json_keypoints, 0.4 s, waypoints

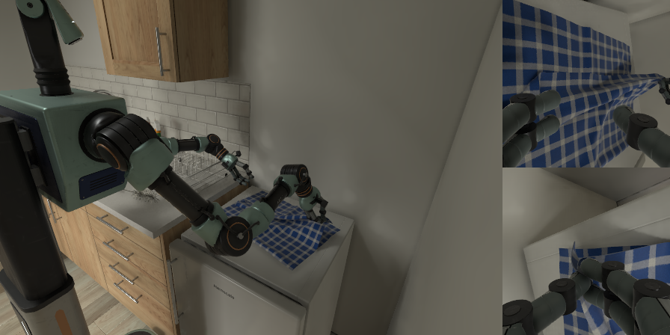R 607 -523 116, 45 -34 -82, -82 20 -53, 0, tips 0 -5 145, 12 4 148, -12 4 147. L 671 -146 136, 15 -79 -59, -23 -61 76, 43, tips 0 31 145, 12 -29 146, -12 -30 147. Camera -232 -759 683, 76 50 -41, 56 -83 2
{"right": {"points": [552.2, -482.7, 214.5, 614.9, -525.1, 120.9, 598.5, -521.1, 110.2], "thumb": [0.0, -5.3, 145.4], "index": [11.5, 3.6, 148.0], "middle": [-11.5, 3.9, 146.9]}, "left": {"points": [653.2, -51.7, 207.8, 663.5, -165.7, 160.1, 678.2, -127.3, 112.7], "thumb": [0.0, 30.7, 145.4], "index": [11.5, -28.8, 146.3], "middle": [-11.5, -29.6, 146.7]}}

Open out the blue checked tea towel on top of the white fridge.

{"right": {"points": [564.1, -488.2, 216.0, 618.1, -528.2, 116.1, 601.4, -522.4, 106.8], "thumb": [0.0, 17.0, 132.0], "index": [11.5, -16.7, 136.5], "middle": [-11.5, -15.0, 137.0]}, "left": {"points": [655.3, -51.6, 210.9, 671.0, -165.3, 163.7, 683.3, -126.4, 116.0], "thumb": [0.0, 31.5, 145.3], "index": [11.5, -29.3, 146.6], "middle": [-11.5, -30.3, 146.7]}}
